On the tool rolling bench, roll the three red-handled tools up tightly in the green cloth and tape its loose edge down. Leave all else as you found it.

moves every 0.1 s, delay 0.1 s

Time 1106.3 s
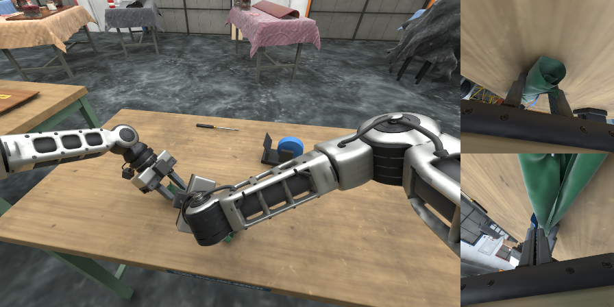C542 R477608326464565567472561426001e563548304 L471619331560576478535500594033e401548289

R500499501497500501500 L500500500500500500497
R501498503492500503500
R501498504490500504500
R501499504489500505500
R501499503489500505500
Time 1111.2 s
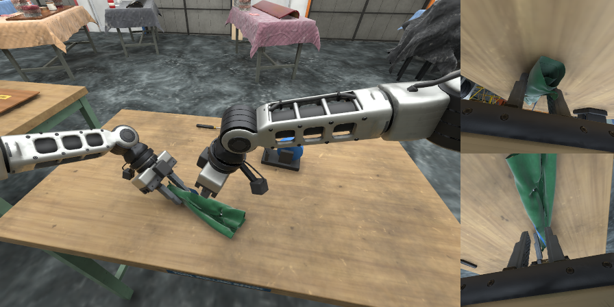C542 R491599322470594514460501408029e577532304 L471619331560576478535500594031e401548289

R506501492496501493500
R506501492497502493500
R506503492497502494500
R506504492497501494500
R505505492497501493500
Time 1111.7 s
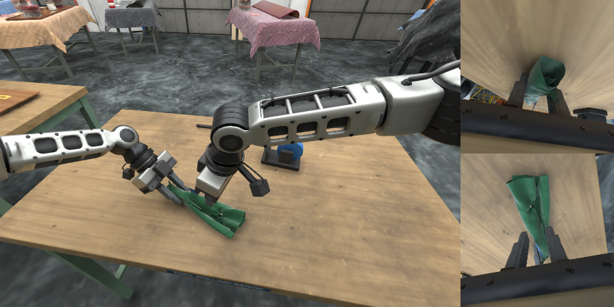C542 R495600318482598508458500409029e574530305 L471619331560576478535500594031e401548289

R505506492496501493500
R505508491496501494500
R505508491497502494504
R505508492497502493500
R504508493497501494500
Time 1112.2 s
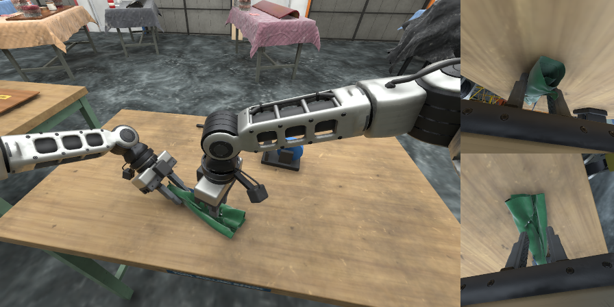C542 R498604313495600502455500411033e569531305 L471619331560577478535500594031e401548289

R502505495498500497497
hold
hold
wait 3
L499500499500500500510
L499500498500500500521
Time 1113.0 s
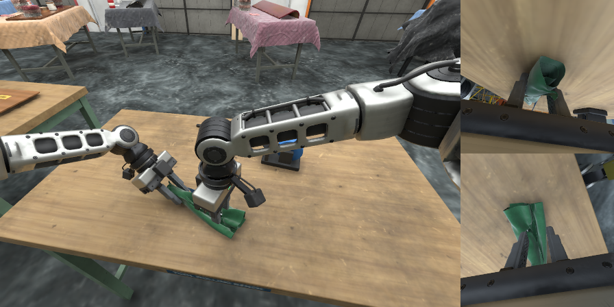C542 R499606311499600500455500411030e568531305 L471619331560576478535500594031e401548289

L499500497
L500500497500500500528
L500500497
L501500497500500500507
L503500497
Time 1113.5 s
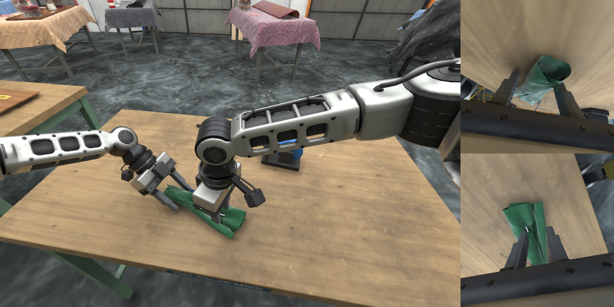C542 R499606311499600500455500411030e568531305 L471619330560576478535500594066e400548288

L505500496500500500506
L506500496
L506500497
L507500497
L509500495499500500504
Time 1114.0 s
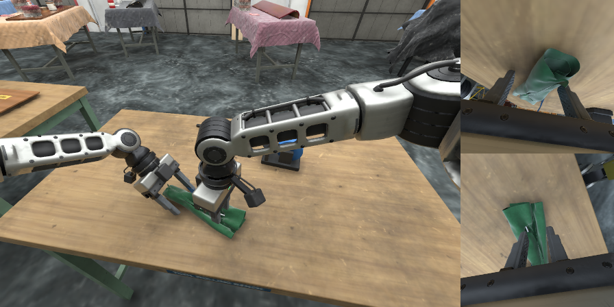C542 R499606311499600500455500411030e568531305 L474619328560577478535500594072e400548288

L511499494
L512499494
L512499494
L511500495500500500504
L508500497
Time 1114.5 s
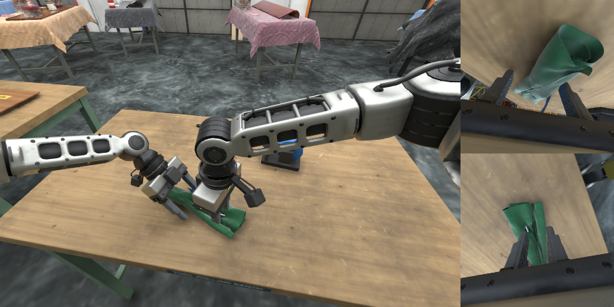C542 R499606311499600500455500411030e568531305 L481619325560576477535500594080e402548289

L506500498
L504500502
L503500506e505498505
Re498496500 L503500506
L502500505501500500496
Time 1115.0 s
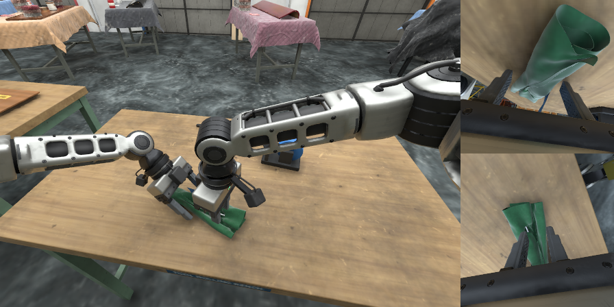C542 R499606311499600500455500411030e568530305 L483619326560576477535501594080e404547291

L501499504
L501499503
L501498503
L501498503500500500496
L501499503
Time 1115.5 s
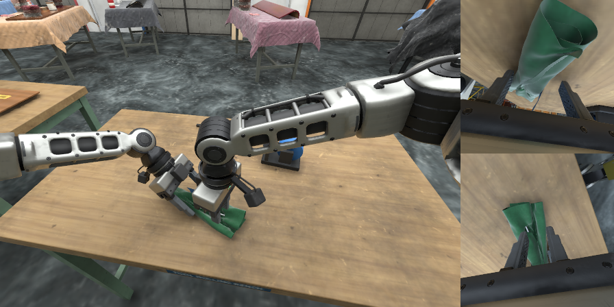C542 R499606311499600500455500411030e568530305 L483618328560577478535500594072e405547292

L501499502
L501499502
L502499503500500500496
L502499503
L501498502
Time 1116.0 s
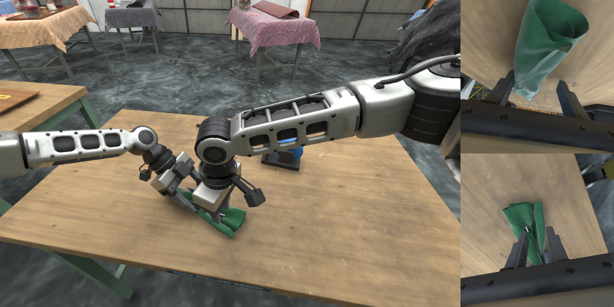C542 R499606311499600500455500411030e568530305 L484618329560577478535500594068e406548293

L500498502
L501499502
hold
L500500501500500500503
hold
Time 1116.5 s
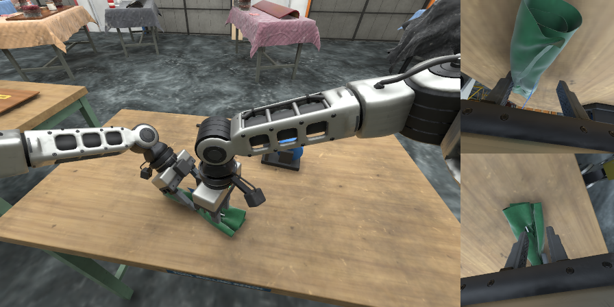C542 R499606311499600500455500411030e568530305 L484617330560577478535500594069e406547293

L500500500500500500497
hold
hold
hold
R498502501504500500503
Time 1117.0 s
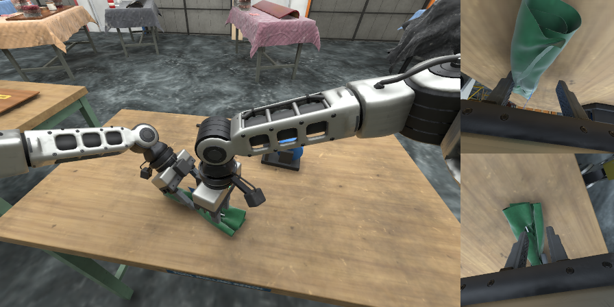C542 R499606311499600500455500411030e568530305 L484617330560577478535500594066e406547293

R496504503508499501497
R495504503509499501500
R496503503509499501493
R496503503509498501500
R495503503509499501493
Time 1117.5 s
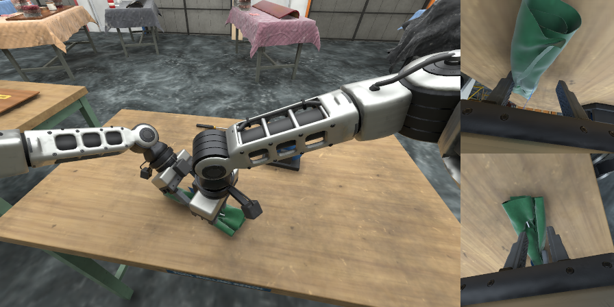C542 R496608313497599516457514411026e566529306 L484617330560577478535500594066e406547293

R495504503509499501500
R495504503509498501500
R495504503509498502500
R495503503509499502497
R495503502509499501507
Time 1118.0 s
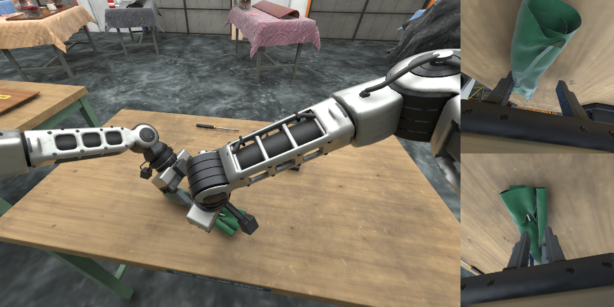C542 R494610314494594533458528413022e562529306 L484617330560577478535500594066e406547293

R496503502509499501500
R497502501
R499501500
hold
hold
hold
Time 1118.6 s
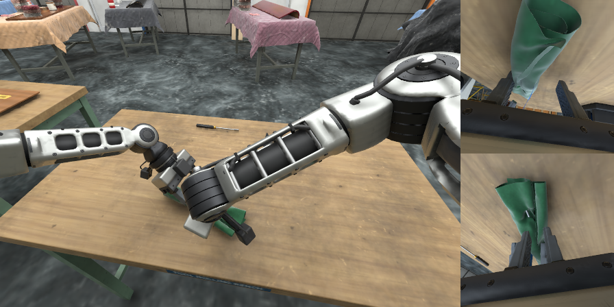C542 R492611315493591540459534415022e560530306 L484617330560577478535500594066e406547293

hold
R502500499500500505500
R503500498500500510503e519501499
R504500498499500512500
R504499498499499512495
R504499498500499512500
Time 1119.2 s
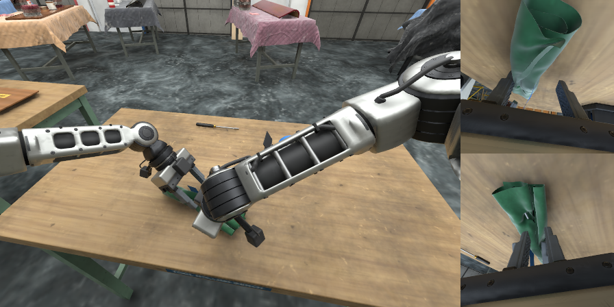C542 R494609314477589539454526415020e571530305 L484616330560577478535500594066e406547293

R504500498500500511500
R504500498499500511500
R503499498499500512500
R503499497499500512500
R504499498499500512497
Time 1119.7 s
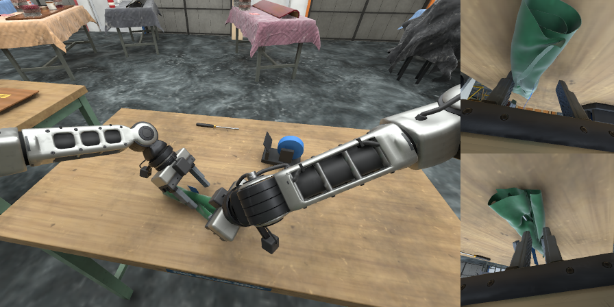C542 R496609313458582538450514415020e585536302 L484616330560577478535500594066e406547293

R504500498500500512500
R504500498500499511497
R504499498499499511500e522511487
R503499498499500511500e520511487
R502499498500500507500
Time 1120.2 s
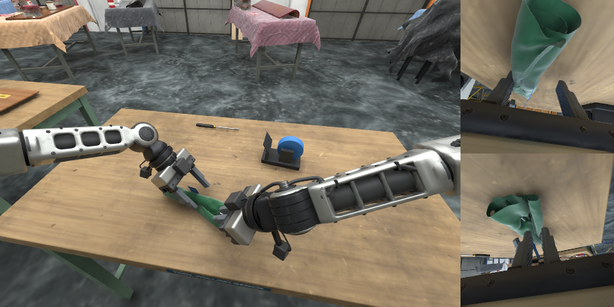C542 R498609312441572537449501414016e598544295 L484617330560577478535500594066e406547293

hold
R500500501
hold
hold
R504502498499501499500
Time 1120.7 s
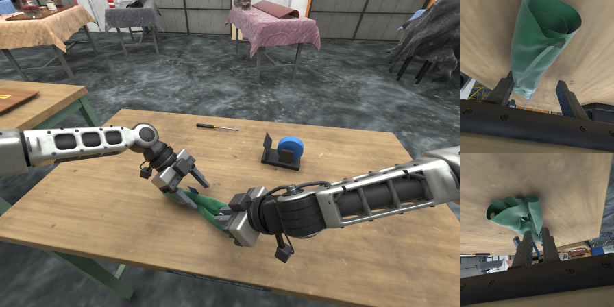C542 R498609312439571536449500414016e599545294 L484617330560577478535500594066e406547293

R507503496499502499503
R509504496499503498500
R508504497499503498494
R506504498498502498500
R504504499498502498500
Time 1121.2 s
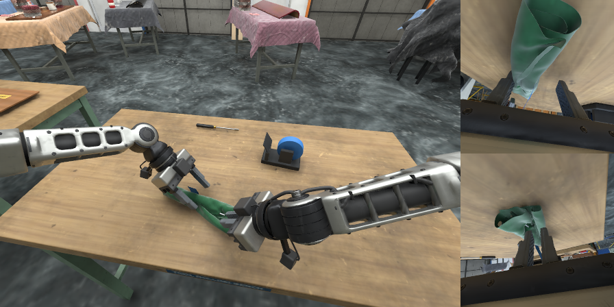C542 R502611310443573537445500416013e601546293 L484617330560577478535500594066e406547293

R502504500
R501505499499501499500
R501505500499501498500
R501504500499501498497
R501503500
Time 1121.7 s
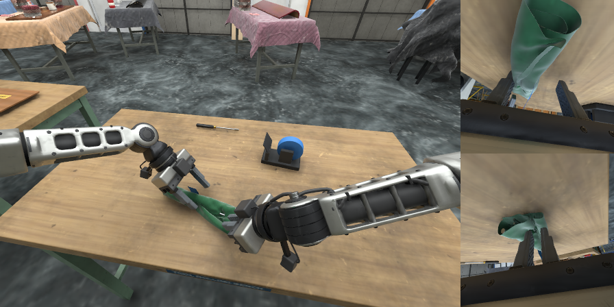C542 R503614310447576537443500418010e600546294 L484617330560577478535500594066e406547293

R501503500
R500503500500500499500
R500501500
hold
hold
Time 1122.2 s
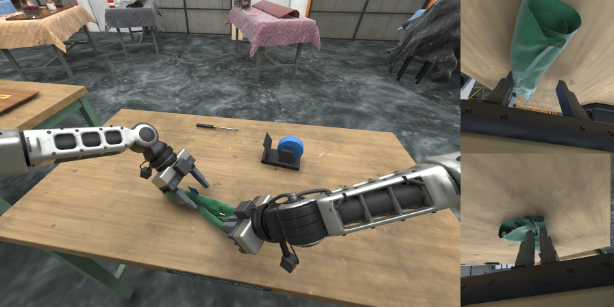C542 R503615310447577537443500418009e599547294 L484617330560577478535500594066e406547293

hold
hold
R496500503500500500503
R493500506500500500503
R494500506500500500496
R496500504
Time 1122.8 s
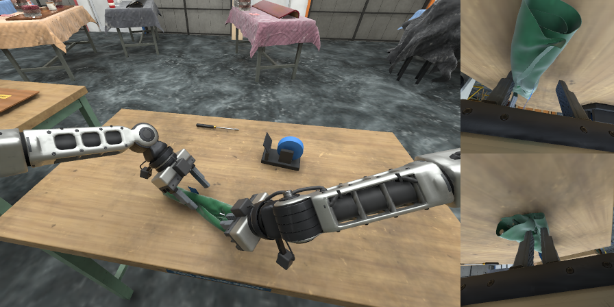C542 R501615312447577537443500418012e598547295 L484617330560577478535500594066e406547293

hold
R499500500
R500501500
R500502500
R500503500
